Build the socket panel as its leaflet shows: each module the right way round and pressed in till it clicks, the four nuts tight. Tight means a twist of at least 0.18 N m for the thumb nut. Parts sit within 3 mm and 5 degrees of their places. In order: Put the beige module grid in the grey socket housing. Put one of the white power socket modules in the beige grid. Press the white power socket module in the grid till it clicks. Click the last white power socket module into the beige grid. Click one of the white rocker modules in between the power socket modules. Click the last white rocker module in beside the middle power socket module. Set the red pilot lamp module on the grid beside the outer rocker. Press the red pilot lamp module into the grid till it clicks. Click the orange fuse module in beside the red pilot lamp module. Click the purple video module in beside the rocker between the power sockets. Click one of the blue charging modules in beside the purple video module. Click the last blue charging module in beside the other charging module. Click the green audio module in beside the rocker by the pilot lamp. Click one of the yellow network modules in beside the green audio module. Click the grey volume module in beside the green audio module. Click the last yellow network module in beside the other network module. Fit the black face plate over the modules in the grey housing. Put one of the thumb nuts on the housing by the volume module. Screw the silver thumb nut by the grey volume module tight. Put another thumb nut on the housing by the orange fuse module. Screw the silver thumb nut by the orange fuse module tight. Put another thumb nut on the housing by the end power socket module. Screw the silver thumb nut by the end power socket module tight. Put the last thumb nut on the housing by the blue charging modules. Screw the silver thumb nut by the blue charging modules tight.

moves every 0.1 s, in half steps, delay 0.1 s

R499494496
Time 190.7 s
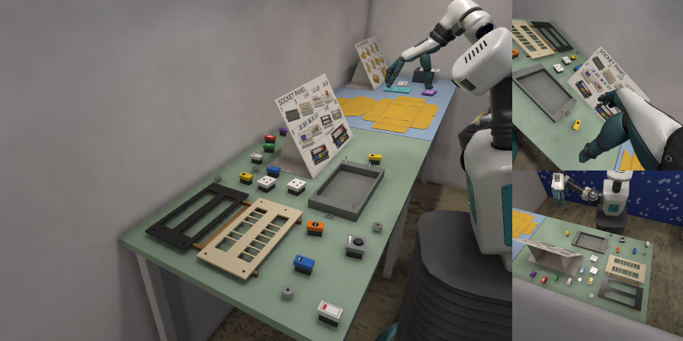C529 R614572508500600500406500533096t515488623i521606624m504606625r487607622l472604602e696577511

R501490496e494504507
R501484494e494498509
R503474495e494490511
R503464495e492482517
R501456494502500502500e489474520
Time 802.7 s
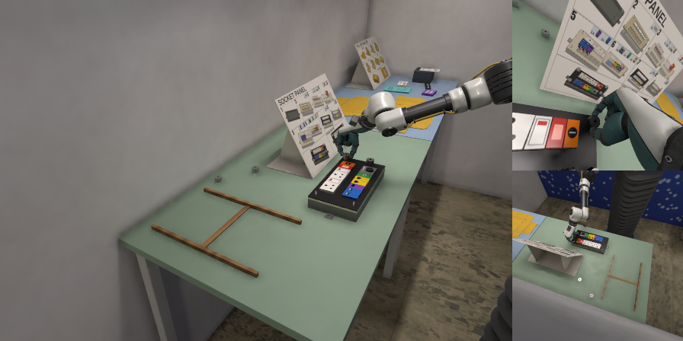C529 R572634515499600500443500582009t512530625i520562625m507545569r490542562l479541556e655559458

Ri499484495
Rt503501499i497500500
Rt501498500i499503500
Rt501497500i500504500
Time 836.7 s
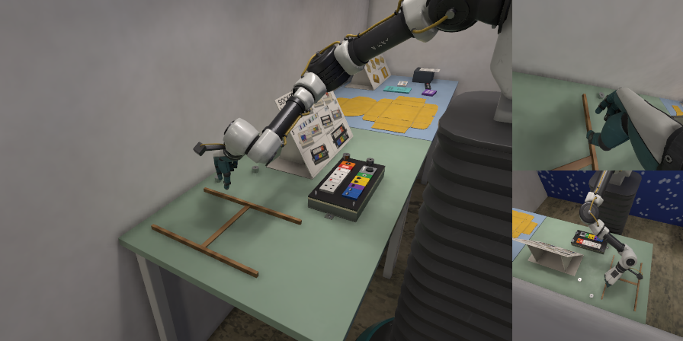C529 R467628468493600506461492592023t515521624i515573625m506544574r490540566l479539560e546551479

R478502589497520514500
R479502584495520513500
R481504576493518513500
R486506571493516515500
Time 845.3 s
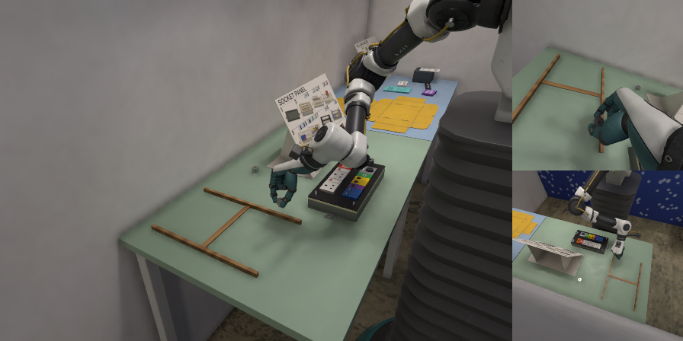C529 R508627435479596481433500574005t517533624i515562625m507545562r490543556l478542551e575558491

Rt499512496m500500501
R501498496
R501502496
hold
hold
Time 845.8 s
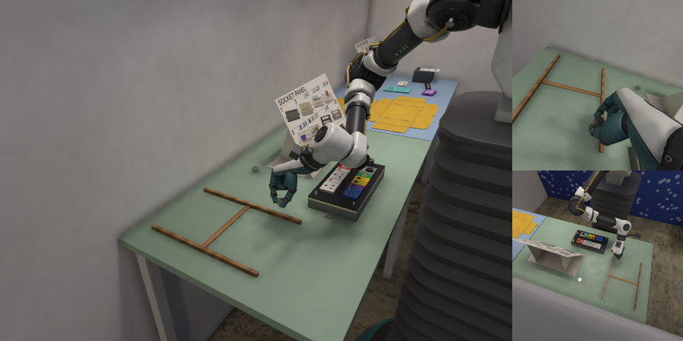C529 R508627435479596481433500574005t516533624i515562625m507545563r490543556l478542551e575558491

hold
B499500500
B492502500
B478505500
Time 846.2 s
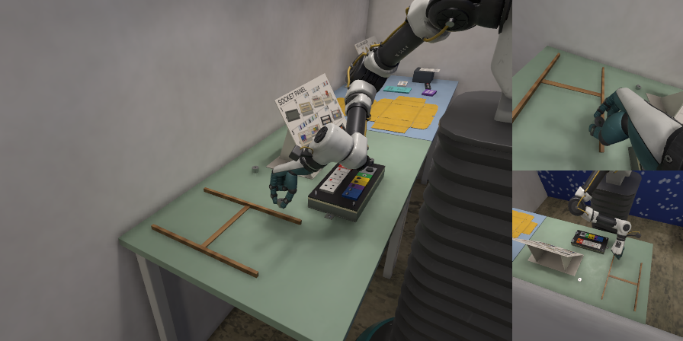C529 R508628435479596481433500574005t515533624i515562625m507545563r490543556l478542551e575559491

B462508500
B451510501
B444512501
B444513500
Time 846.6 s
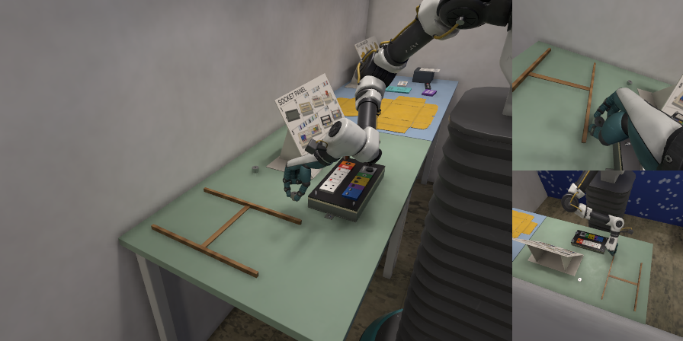C529 R521628445479596481433500574005t515533624i515562625m507545563r490543556l478542551e586558500

B448512500
B458509500
B473505500
hold
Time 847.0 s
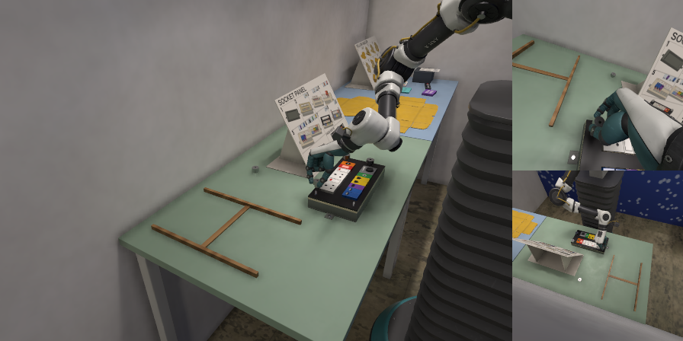C529 R537627459479596481433500574005t515533624i515562625m507545563r490543556l478542551e602559513

hold
hold
hold
hold
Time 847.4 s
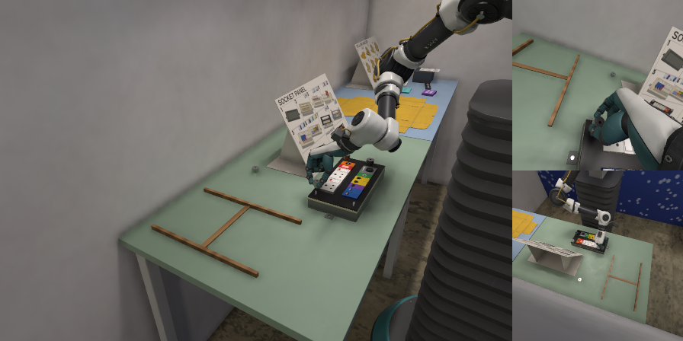C529 R536628458479596481433500574005t515533624i515562625m507545563r490543556l478542551e604560515

hold
hold
hold
hold
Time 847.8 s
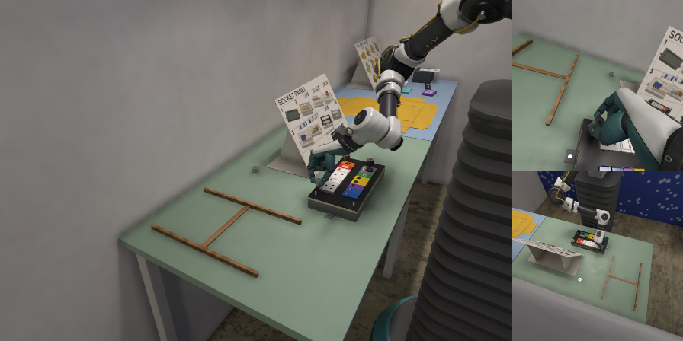C529 R538628460479596481433500574005t515533624i515562625m507545563r490543556l478542551e604559516

hold
hold
hold
R499500496504500499500
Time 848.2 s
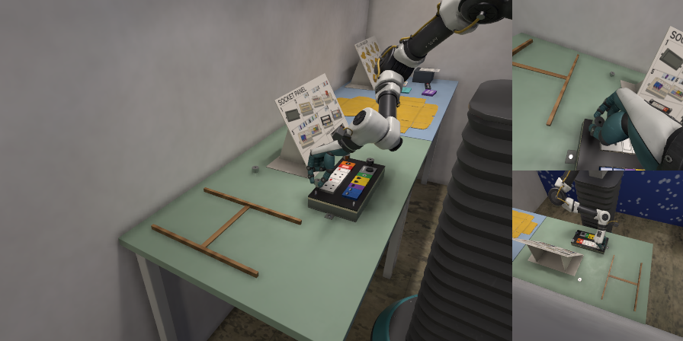C529 R537628459479596481433500574005t515533624i515562625m507545563r490543556l478542551e604559516

R497502493507500497500
R496504491509500496500
R496506491511500496500
R496506491511500498500
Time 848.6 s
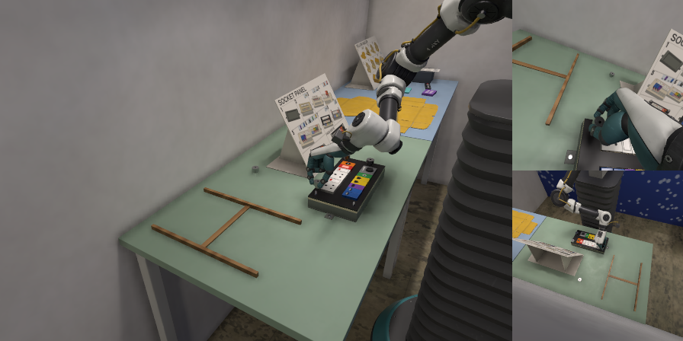C529 R537629459481597485433498574005t515533624i515562625m507545563r490543556l478542551e605562513

R498504491509500498500
R497502493509500496500
R497502493509500496500
R495502493507500497500
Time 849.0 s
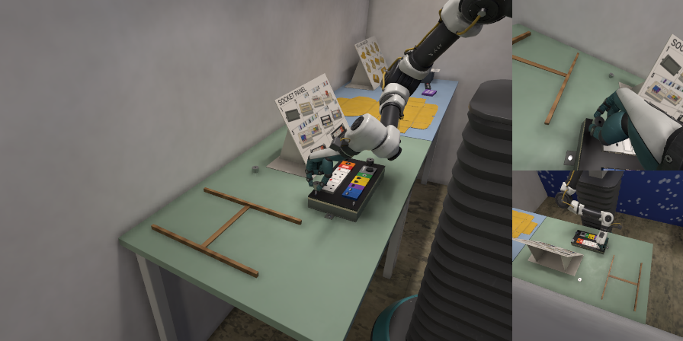C529 R536630458483598491433495574005t515533624i515562625m507545563r490543556l478542551e608568508

R497502493506500499500
R497498495504500499500
R501498496
hold
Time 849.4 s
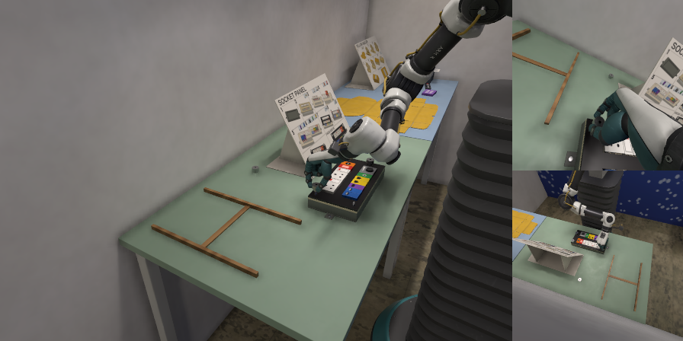C529 R535631458484599495433493573005t515533624i515562625m507545563r490543556l478542551e608572505

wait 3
R500498498
R498500500
hold
R500500498
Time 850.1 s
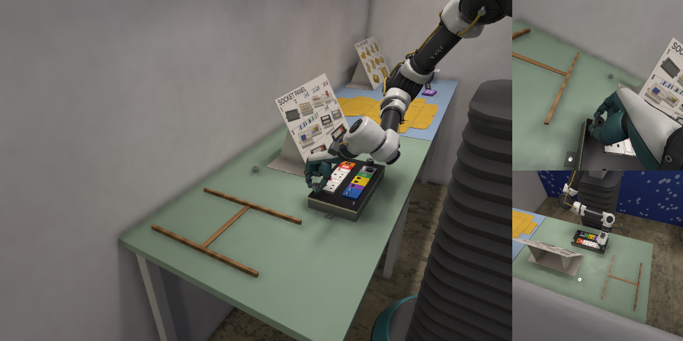C529 R535631458484599495433493573005t515533624i515562625m507545563r490543556l478542551e608571505

hold
R503502497
hold
R500502498
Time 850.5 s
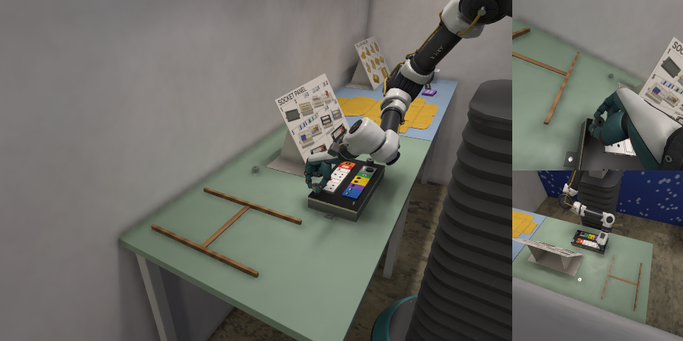C529 R535632458484599495433493573005t515533624i515562625m507545563r490543556l478542551e608572504

hold
R501500496
R501500496
R501502496
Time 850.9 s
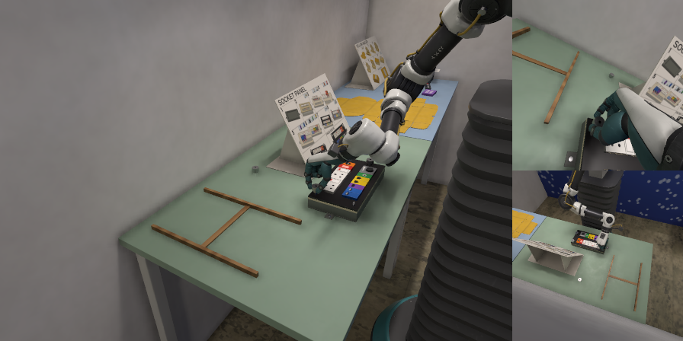C529 R535632458484599495432493573005t515533624i515562625m507545563r490543556l478542551e609572504

hold
R500500498
R500500498
R502502498
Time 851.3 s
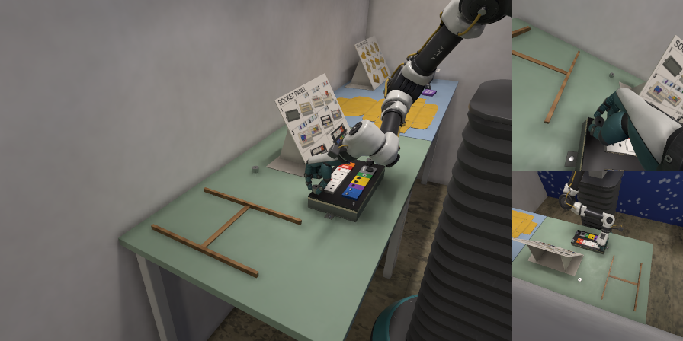C529 R535633458484599495432493573005t515533624i515562625m507545563r490543556l478542551e609573504

Rt500511497i502486496
R501500496
R501500496
R500496498t501513497i502485495
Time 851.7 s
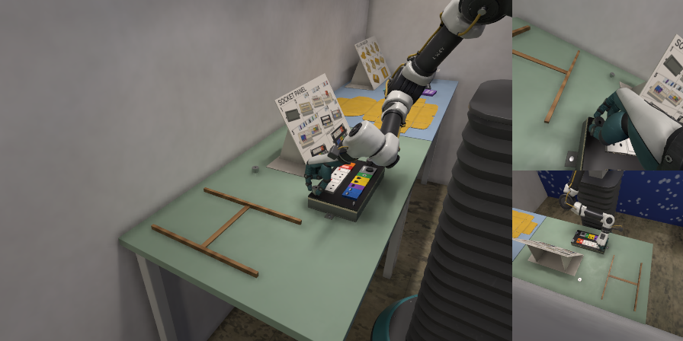C529 R535634458484599495432493573005t515533624i515562625m507545563r490543556l478542551e610573503

R502496498t501511497i502486495
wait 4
Rt501508498i502490497
Rt500502499i500497499
Rt500499500i500501500
Rt500497500i500503500
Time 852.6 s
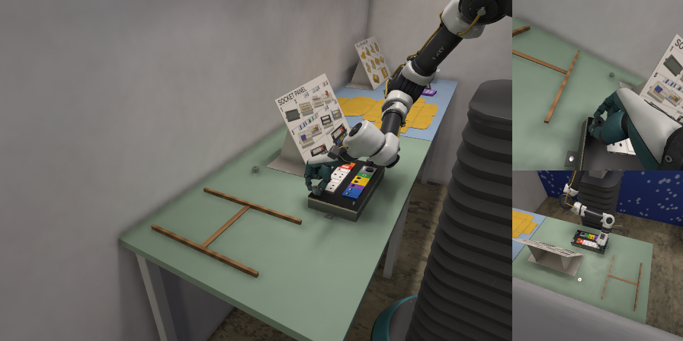C529 R535633458484599495432493573006t515532624i515563625m507545563r490543556l478542551e610573504

Rt500494500i500505500
Rt500487500i500511500m500500504r500499502l500500503
Rt500490500i500508500m500499506r500498506l501498505
Rt500494500i500504500m500500506r500498504l501497505
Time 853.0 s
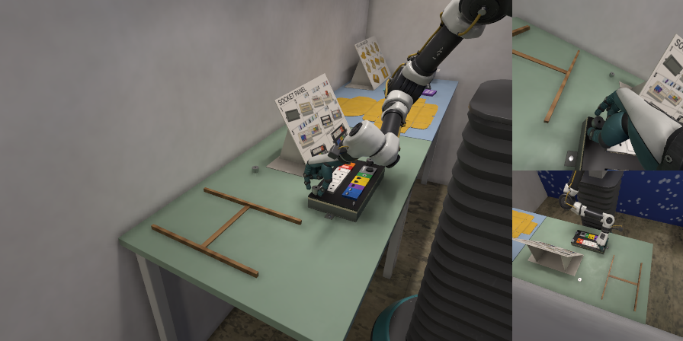C529 R536633458484599495433493573020t515523624i515571625m507544565r490543557l478542552e610573504

Rt500499500m500500506r500498506l501498504
Rm500500505r500499505l500500503
Rm500499504l500500502
Rl500500502
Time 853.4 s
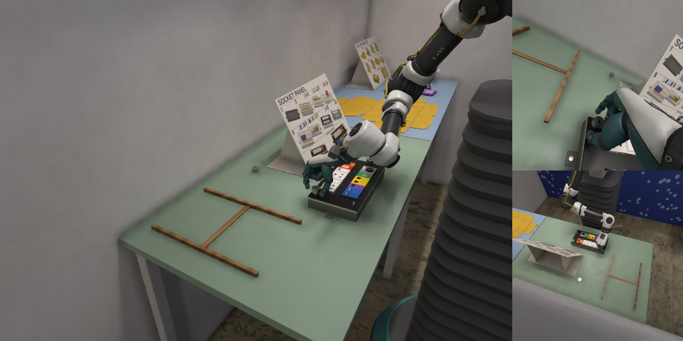C529 R536633458484599495433493573023t515520624i515573625m507544572r490540564l479540558e610573504

R500498498500498500500r500500501
R500498498503490497500r500500501
R502498500503482495500
R502496500504478493500
R502496502506476493500
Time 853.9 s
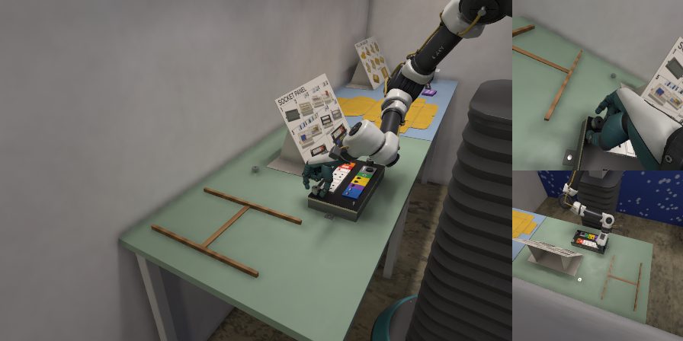C529 R536633458486599495428494569023t515520624i515573625m507543574r490540566l479539559e609571505

R500498500506476493500
R502498502506476493500
R502496500504476493500
R502496500504476493500
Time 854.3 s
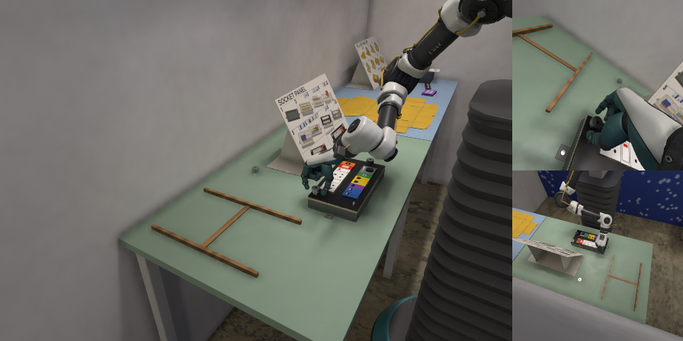C529 R536633459492600497418495557023t515520624i515573625m507543574r490540566l479539559e606566510

R500498500504476493500
R502498500506478493500
R502498500506480493500
R502498498503484495500
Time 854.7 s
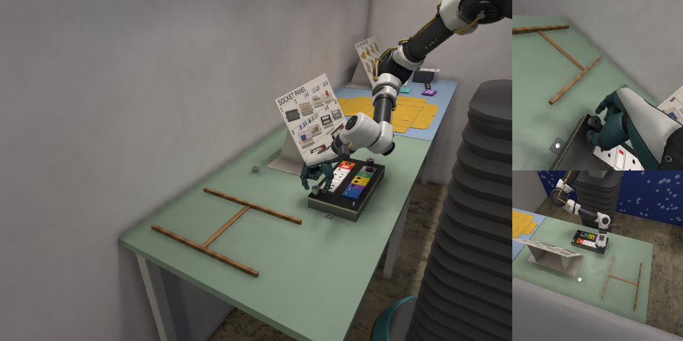C529 R536633460497600499410498543023t515520624i515573625m507543574r490540566l479539559e602560514

hold
hold
hold
Rt500505500i500495500
hold
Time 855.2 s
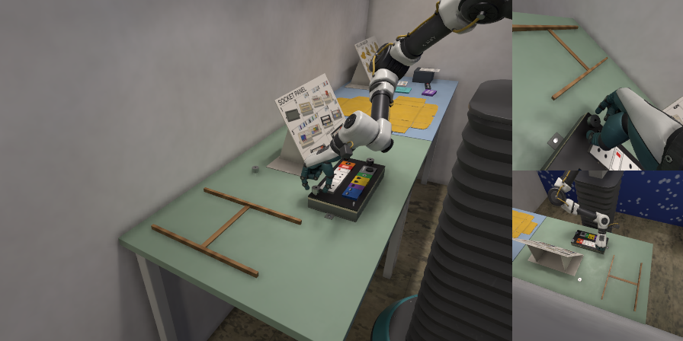C529 R537633460500600500407500536023t515520624i515573625m507543574r490540566l479539559e600557516

Rt500505500i500495500
Rt500504500i500495500
Rt500504500i500495500
Rt500504500i500495500
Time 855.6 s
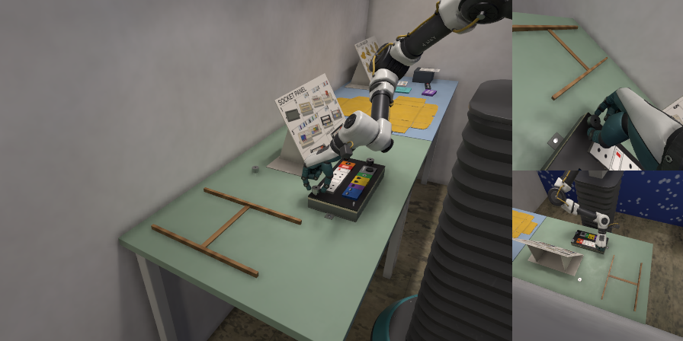C529 R537633460500600500407500536014t515526624i515567626m507543574r490540566l479539559e600557516

Rt500504500i500495500
Rt500502499i500497499
Rt500508498i501492497m500500499r500500498l500500499
Rt501513496i502487495m500500497r500500497l500500497
Rt501514496i502486496l501500497
Rt501514496m500500497r500500497
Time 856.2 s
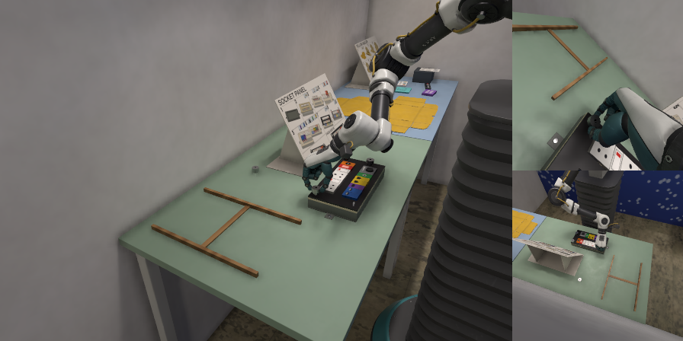C529 R537634460500600500407500536010t515529624i515563625m507543573r490540564l479540558e600557516

Rm500500497r500500497l501501498
Rm500500497l500500498
Rm500500497r500500497l500500498
Rm500500497l500500498
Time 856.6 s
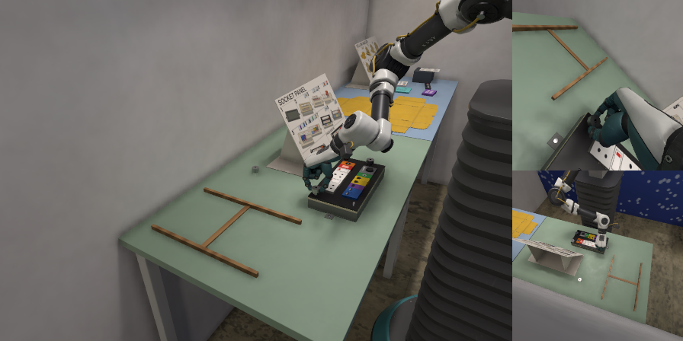C529 R537634460500600500407500536009t515529624i515563625m507544569r490540561l479540555e600557516

Rm500500497r500501497l500501498
hold
Rm500500497r500501498l500501498
hold
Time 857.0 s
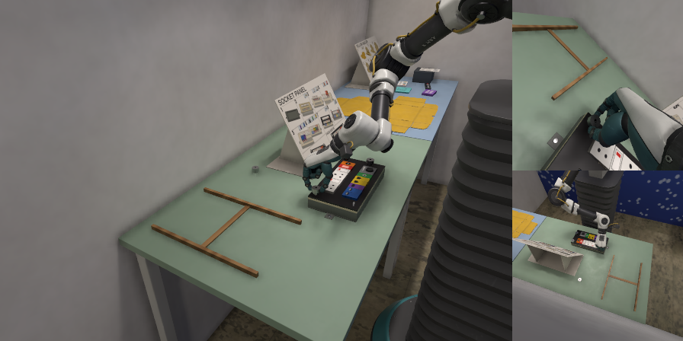C529 R537634460500600500407500536009t515529624i515563625m507544565r490541558l479541552e600557516

hold
Rm500501499r499501499l500501499
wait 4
Rt501513497i502488497m500500501r500500501l500500501
Rt500499499i500501499m500500502
Rt499495500i500505500m500500503r500499502l500499502
Rt495496500i504504500r500499502
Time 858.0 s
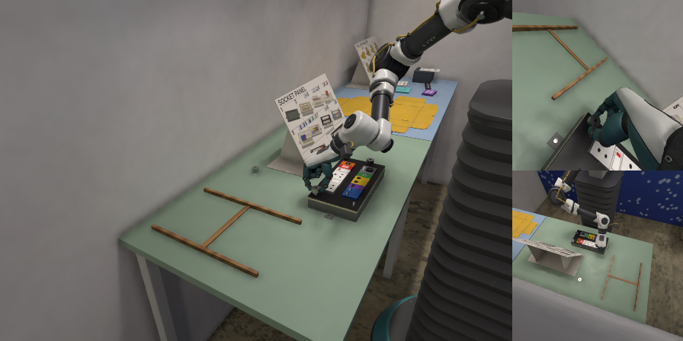C529 R537633460500600500407500536010t515529624i515564625m507544563r490542557l478542551e600557516

Rt490500500i510500500m500500502r500499503l501499502
Rt486505500i513495500m500500502
Rt488507500i512493500r500500502
Rt496508500i505492499m500500502l500500501
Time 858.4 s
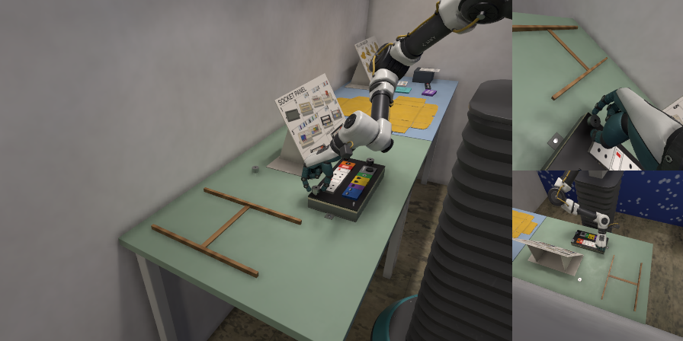C529 R537633460500600500407500536013t506527624i525565625m507544566r490541560l478541554e600557516

Rt505512500i497489498r500500501
Rt511515498i492485496
Rt513509499i493488496r500500501
Rl501500501
